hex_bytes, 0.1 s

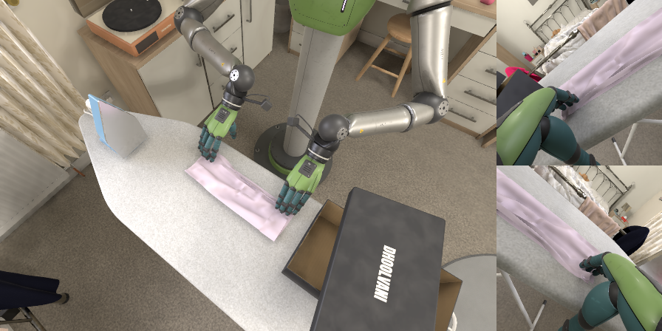R -100 706 435, -11 99 -13, -58 -17 -79, 96, tips 15 -12 123, 21 106 124, 4 107 125, -13 107 122, -28 104 102. L 105 707 276, -12 98 -15, 58 19 79, 96, tips 15 12 123, 21 -106 124, 4 -108 125, -13 -107 121, -28 -105 102. Camera 1588, -2 89 46, 100 2 0

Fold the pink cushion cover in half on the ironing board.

800800800800800800000800800800800800800800800800800800800800800800800800800800800800000800800800800800800800800800800800800800800800
